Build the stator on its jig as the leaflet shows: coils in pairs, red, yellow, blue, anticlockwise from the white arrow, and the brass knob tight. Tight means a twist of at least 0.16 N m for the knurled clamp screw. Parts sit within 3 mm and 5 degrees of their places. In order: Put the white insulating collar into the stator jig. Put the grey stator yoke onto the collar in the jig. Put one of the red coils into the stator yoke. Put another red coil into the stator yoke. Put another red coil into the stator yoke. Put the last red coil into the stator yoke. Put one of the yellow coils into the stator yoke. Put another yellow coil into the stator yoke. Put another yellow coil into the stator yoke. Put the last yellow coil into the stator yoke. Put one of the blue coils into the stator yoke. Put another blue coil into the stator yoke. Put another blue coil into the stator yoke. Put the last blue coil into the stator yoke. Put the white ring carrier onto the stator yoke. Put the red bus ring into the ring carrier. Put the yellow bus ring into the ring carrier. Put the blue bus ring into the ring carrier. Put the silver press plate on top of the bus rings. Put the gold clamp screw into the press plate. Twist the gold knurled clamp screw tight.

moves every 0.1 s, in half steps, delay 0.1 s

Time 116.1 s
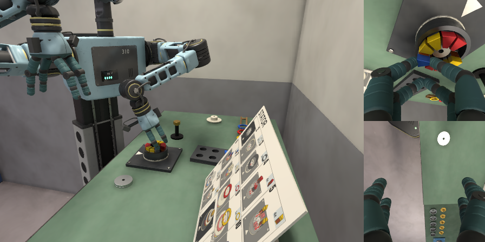C520 R427530391500600500596500473112t519434631i519566631m481566631r481434631e359509390 L483591444539591512470500595013t518514631i519484631m481494627r481505627e516515484

L500512502
Lt501485494i500525487
hold
hold
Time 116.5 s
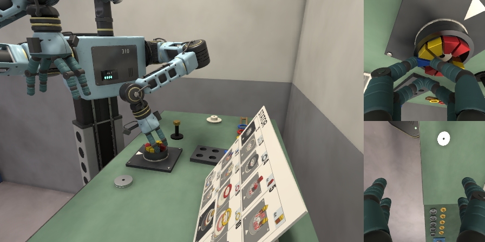C520 R427530391500600500596500473112t519434631i519566631m481566631r481434631e359509390 L483593444539591512469500595013t518514631i519485631m481494627r481505627e516515483

Lt500489495i500519491m500510495r500491495
L500498502t500496499i500507498m500503499r500497499
Lt500501500i500499500m500499500r500501500
Lt500503500i500496500m500497500r500503500
Lt500505500i500495500m500495500r500505500
Lt500505500i500494500m500491502r500509502
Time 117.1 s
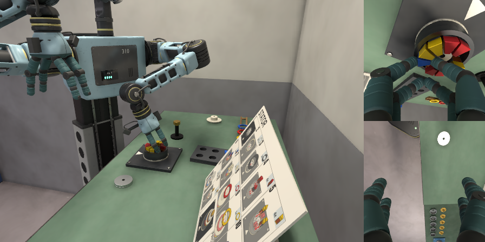C520 R427530391500600500596500473112t519434631i519566631m481566631r481434631e359509390 L483593444539591512469500595017t519516631i519483631m481492628r481507628e516515484

Li500497500m500490503r500510503
Li500499500m500491503r500509503
L500496504m500494502r500507502
L500484504m500496501
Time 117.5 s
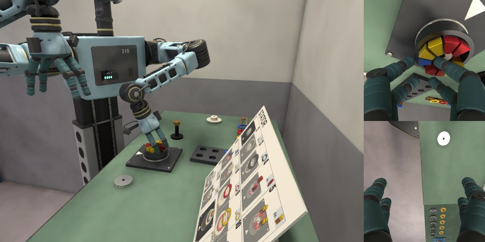C520 R427530391500600500596500473112t519434631i519566631m481566631r481434631e359509390 L483593444539591512469500595027t519521631i519478631m481483630r481516630e516515484

L506472503t500501500m500497501r500504501
L532460503500506500500
L566454502500512500500m500498500
L608462499500518500500
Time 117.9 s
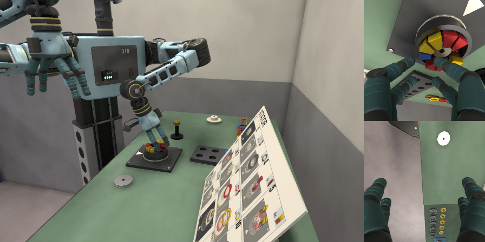C520 R427530391500600500596500473112t519434631i519566631m481566631r481434631e359509390 L484589444539591512470500595027t519522631i519478631m481479631r481521631e517514485

L641476500500524500500
L661488500500528500500e563480586
L671496500500530500500e557480589
L673498499500530498500
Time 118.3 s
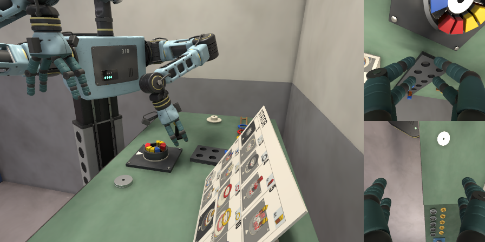C520 R427530391500600500596500473112t519434631i519566631m481566631r481434631e359509390 L500585443539592508479500598027t519522631i519478631m481478631r481522631e526510496

L673500499500530498500
L675500499500532498500
L677500501498532498500
L677500501498532498500
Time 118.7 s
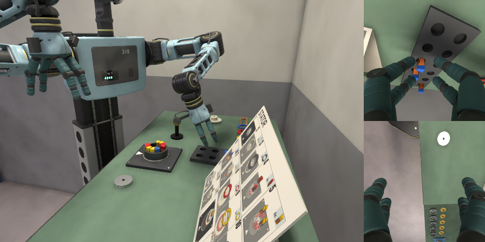C520 R427530391500600500596500473112t519434631i519566631m481566631r481434631e358509390 L530585442540592501498500600027t519522631i519478631m481478631r481522631e534508509

L677500501498530498500e516510546
L675502501498530498500e512516529
L673502501498530498500e507516517
L661506500498530498500
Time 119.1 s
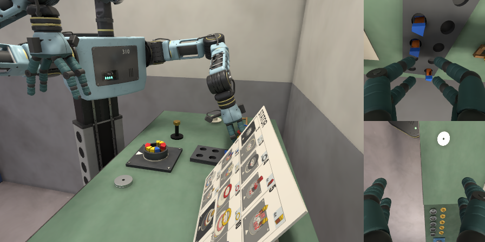C520 R427530392500600500596500473112t519434631i519566631m481566631r481434631e358509390 L558585441539592494514500599027t519522631i519478631m481478631r481522631e537510517

L644510500498526498500
L608516501498520498500
L572520500
L538516501498508498500
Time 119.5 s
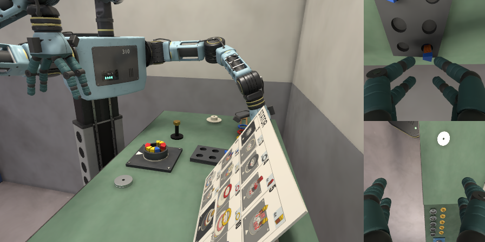C520 R427530392500600500596500473112t519434631i519566631m481566631r481434631e358509390 L582587441538592489529500596027t519522631i519478631m481478631r481522631e537514517

hold
hold
hold
hold
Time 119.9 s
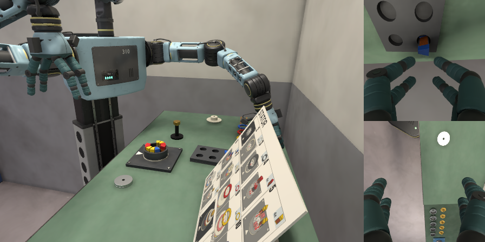C520 R427530392500600500596500473112t519434631i519566631m481566631r481434631e358509390 L586589441538592487532500595027t519522631i519478631m481478631r481522631e537516516

hold
hold
hold
L498498500
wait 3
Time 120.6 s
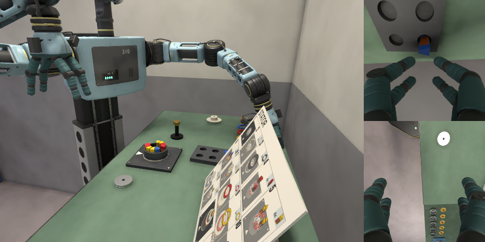C520 R427530392500600500596500473112t519434631i519566631m481566631r481434631e358509390 L586589440538591487532500595027t519522631i519478631m481478631r481522631e537516516

hold
L498510502
L498522502
L496532504500502500500
L496534504t500495500i500505500m500505500r500494500
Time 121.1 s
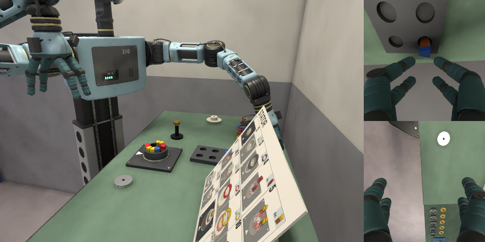C520 R427530392500600500596500473112t519434631i519566631m481566631r481434631e358509390 L586591440538591487532500595027t519522631i519478631m481478631r481522631e537517515

L498524504
L498516502t500495500i500505500
Lt500495500i500505500m500505500r500495500
Lt500498499i500503499m500503499r500497499
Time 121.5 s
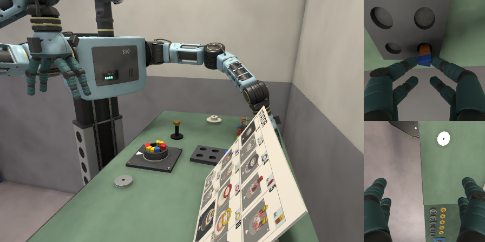C520 R427530392500600500596500473112t519434631i519566631m481566631r481434631e358509390 L586595440538591487533500594019t519517631i519483631m481482631r481517631e537519515

Lt500492497i500511496m500511496r500488496
Lt500487494i500520491m500518492r500481491
Lt500485493i500523489m500520490r500479489
Lt500485494i500524489m500516493
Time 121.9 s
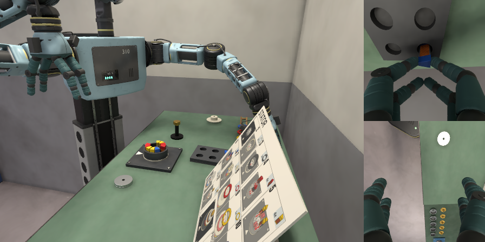C520 R427530391500600500596500473112t519434631i519566631m481566631r481434631e358509390 L586595440538591486533500594014t519515630i519485631m481493627r481505627e537520515

L500494504m500513493r500487493
L500482504
L500466502
L498440502
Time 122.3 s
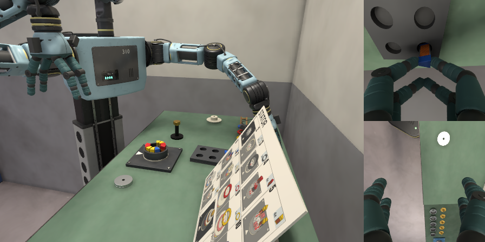C520 R427530391500600500596500473112t519434631i519566631m481566631r481434631e358509390 L586595440538591486533500594013t519514630i519485631m481494627r481505627e537519515

L492420501500504500500e503460512
L472418502500516500500
L444428501500532500500
L402450502502554500500
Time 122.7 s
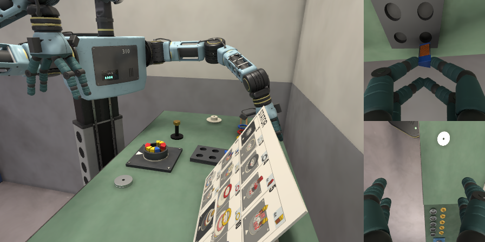C520 R427530391500600500596500473112t519434631i519566631m481566631r481434631e358509390 L584583440538591485537500593013t519514630i519485631m481494627r481505627e537514518

L367468501502572500500
L339484500500588500500
L323490501500596500500e505490561
L315496502500600502500e502492546
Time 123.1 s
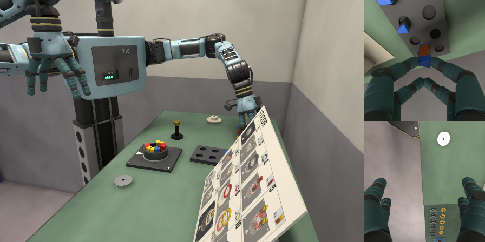C520 R427530392500600500596500473112t519434631i519566631m481566631r481434631e358509390 L567578440532591474564499577013t519514630i519485631m481494627r481505627e539510528

L311496502500602502500e500492528
L309498504502604502500
L309498504502604502500
L309498506500604502500
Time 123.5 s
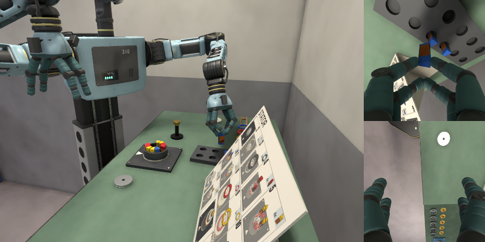C520 R427530392500600500596500473112t519434631i519566631m481566631r481434631e359509390 L535577439512591461597499526013t519514630i519485631m481494627r481505627e539508534

L309498508500604502500
L310498510500604502500e498500458
L314500510500602504500e495498443
L332504512502592504500
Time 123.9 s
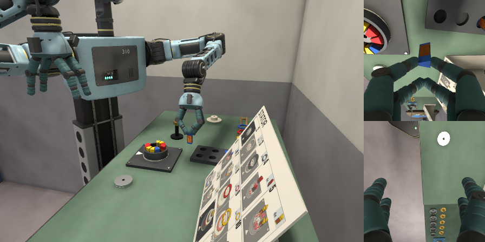C520 R427530392500600500596500473112t519434631i519566631m481566631r481434631e359509390 L505577440490591461596499471013t519514630i519485631m481494627r481505627e539508531

L354510512502578502500
L393516509500558502500
L429520508500538502500
L461516507500522502500
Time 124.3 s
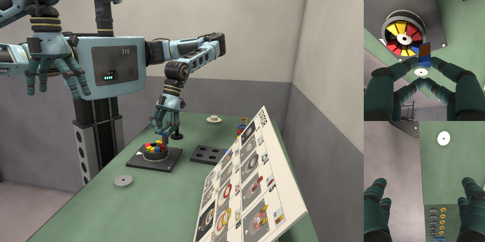C520 R427530391500600500596500473112t519434631i519566631m481566631r481434631e359509390 L483579441475592469577499436013t519514630i519485631m481494627r481505627e538509521

hold
hold
hold
hold
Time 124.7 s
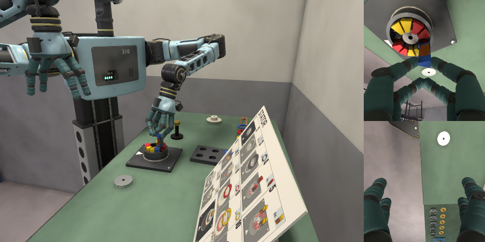C520 R427530391500600500596500473112t519434631i519566631m481566631r481434631e359509390 L480580442472592471572500431013t519514630i519485631m481494627r481505627e537510518

hold
L502502504i500524488
L504506504498502500500
L501514506
L502522504
L500530504
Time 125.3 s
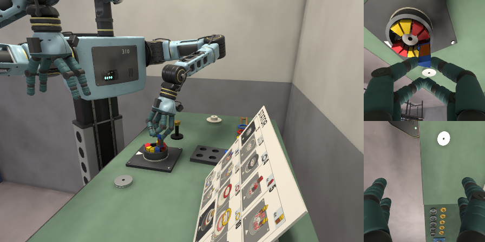C520 R427530391500600500596500473112t519434631i519566631m481566631r481434631e359509390 L480581442472591471572500430013t519514630i519485631m481494627r481505627e537511519

L500536502
L500540502
L500542504
L500538502500500500500
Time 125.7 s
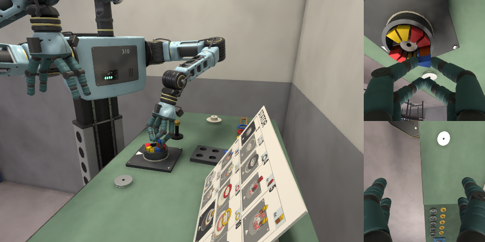C520 R427530391500600500596500473112t519434631i519566631m481566631r481434631e359509390 L480587442472591471571500430013t519514630i519485631m481494627r481505627e537514518

L500534504
L500522504
Le498502496
hold
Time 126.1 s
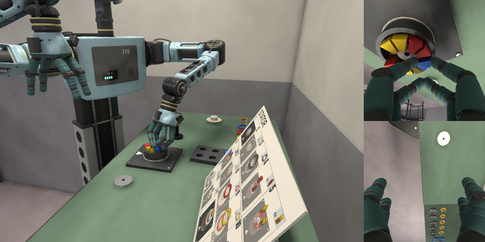C520 R427530391500600500596500473112t519434631i519566631m481566631r481434631e359509390 L480593442472591471571500430013t519514630i519485631m481494627r481505627e537517517

L500500502
hold
hold
Lt500493498i500513495m500507497r500493497
L500498502t500501500i500501500m500499500r500499500
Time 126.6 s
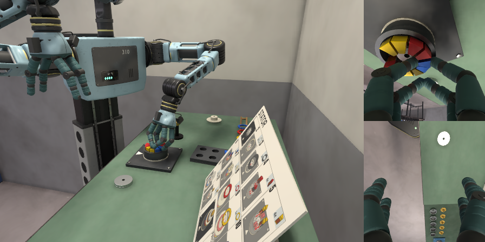C520 R427530391500600500596500473112t519434631i519566631m481566631r481434631e359510390 L480593442472591471571500430013t519514630i519485631m481494627r481505627e537516517

Lt500502500i500498500m500498500r500502500
Lt500504500i500496500m500496500r500504500
Lt500504500i500496500m500497500r500504500
Lm500497500
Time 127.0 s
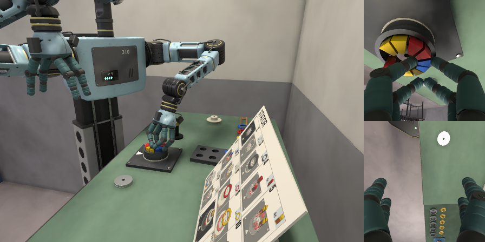C520 R427530391500600500596500473112t519434631i519566631m481566631r481434631e359510390 L480593442472591471571500430019t519518630i519482631m481491628r481508628e537516517

Lt500501500m500494502r500508502
Lt500501500m500492502r500509502
Li500499500m500492503r500509503
Lm500494502r500507502
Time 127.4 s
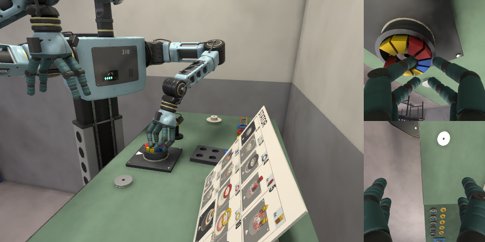C520 R427530391500600500596500473112t519434631i519566631m481566631r481434631e359510390 L480593442472591471571500430024t519520630i519480631m481485629r481515629e537516517

hold
Lt500501501m500497501
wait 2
L502486504
L506472503500496500500t500501500i500499500m500499500r500502500
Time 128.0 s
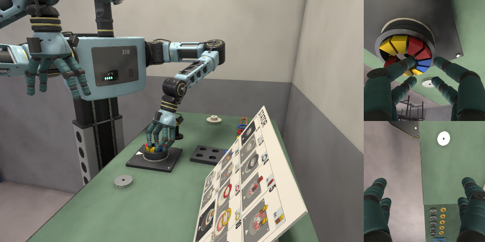C520 R427530391500600500596500473112t519434631i519566631m481566631r481434631e359510390 L480593442472591471571500430026t519521631i519479631m481479631r481520631e537516517

L524458500500482500500
L547454496500464500500m500499500
L583462491500438500500e508476543
L614474486500414500500e506480543
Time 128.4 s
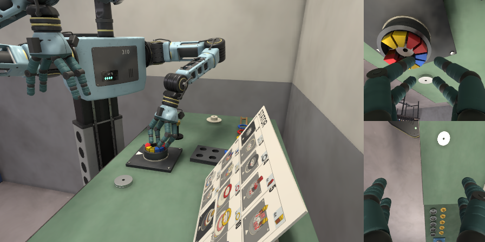C520 R427530391500600500596500473112t519434631i519566631m481566631r481434631e359510390 L483588442474591469577500436028t519522631i519478631m481478631r481522631e538514519

L636488483500398500500e508486545
L650496483500388500500e505496533
L656500485500382500500e502500518
L660502485498380500500e501502508
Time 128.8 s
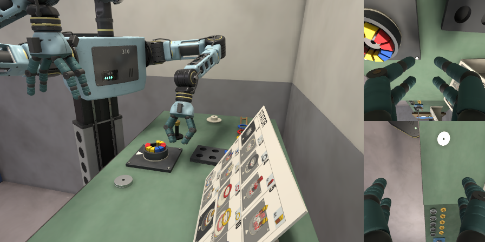C520 R427530392500600500596500473112t519434631i519566631m481566631r481434631e359509390 L503585439492592461598500480028t519522631i519478631m481478631r481522631e539511526

L659502489498378498500e499502492
L659502489500378498500e498502480
L657502491500380498500e495502465
L651502493500382498500
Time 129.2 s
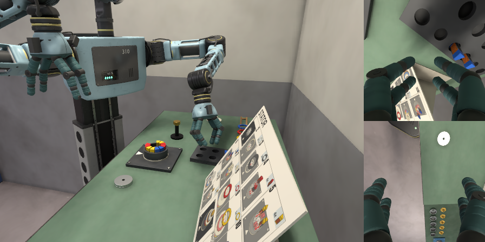C520 R427530392500600500596500473112t519434631i519566631m481566631r481434631e359509390 L525585436514592462593501537028t519522631i519478631m481478631r481522631e539512527

L635506495500394498500
L613510498500408496500
L580516499500434496500
L552520500500456498500
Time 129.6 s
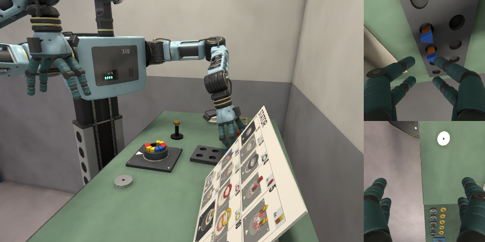C520 R427530391500600500596500473112t519434631i519566631m481566631r481434631e358509390 L551586435534592480550501587028t519522631i519478631m481478631r481522631e538513520

L528516500
L512510503
L504504502500496498500
hold
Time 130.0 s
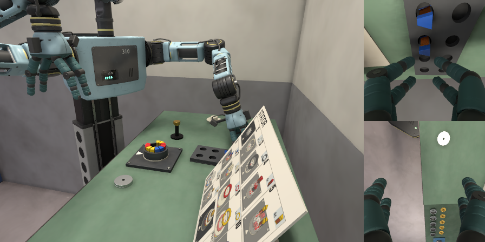C520 R427530391500600500596500473112t519434631i519566631m481566631r481434631e358509390 L558589435538592487533500594028t519522631i519478631m481478631r481522631e537515516

hold
hold
L498510502
L498522502
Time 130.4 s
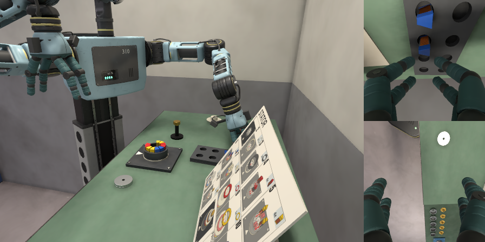C520 R427530391500600500596500473112t519434631i519566631m481566631r481434631e358509390 L558589435539591487532500595028t519522631i519478631m481478631r481522631e537515515

L498530502
L498534504498502500500t500494500i500505500m500505500r500496500
L500526504
Lt500494500i500505500m500505500r500496500
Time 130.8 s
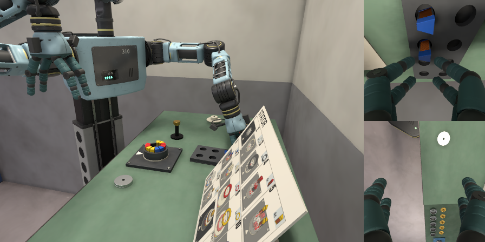C520 R427530391500600500596500473112t519434631i519566631m481566631r481434631e358509390 L558593435538591487532500595027t519521631i519479631m481479631r481522631e537517515

L500506502t500495500i500505500m500505500r500496500
L500502502500500500500i500504500m500504500r500496500
Lt500499500i500501500r500496501
Lt500494497i500509496m500508497r500493497
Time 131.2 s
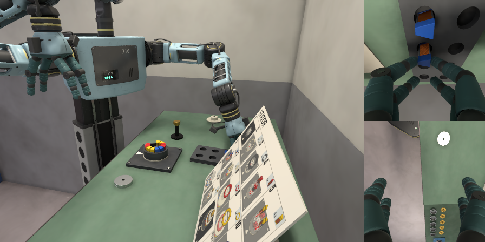C520 R427530392500600500596500473112t519434631i519566631m481566631r481434631e358509390 L558595435538591486533500595016t519516632i519483632m481485631r481517631e537518515

Lt500488495i500517493m500514494r500487494
Li500517493m500514494r500487494
L498496502m500509496r500491497
L498482504m500505498r500496498
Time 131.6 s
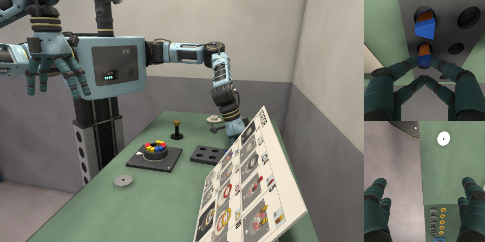C520 R427530391500600500596500473112t519434631i519566631m481566631r481434631e358509390 L558595435538591487532500595014t519514631i519484631m481495628r481507627e537518515

L498464504t500490496i500515494m500504498
L498438504t500491497i500514495m500503499r500498499e501468506
L492418505500498500500t500490496i500516493m500505497r500495498e501456512
L463416511500492500500t500485493i500524489m500512493r500488494
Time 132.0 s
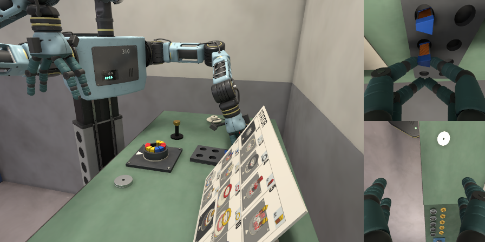C520 R427530391500600500596500473112t519434631i519566631m481566631r481434631e358509390 L558591435538591487533500595014t519514631i519484631m481495628r481507627e537516516

L428428522500484500500t500484493i500525488m500513493r500487494
L387450533500474500500t500484493m500513493r500487493
L354470542500468500500
L333484548502462500500e488480471
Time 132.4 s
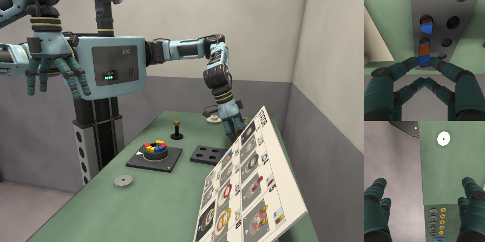C520 R427530391500600500596500473112t519434631i519566631m481566631r481434631e358509390 L549579438539591489526501597013t519514630i519484631m481495627r481506627e537510518

L325492551502460500500e482486452
L321496553502460502500e475490438
L321498553502460502500e470496429
L321498553502460502500
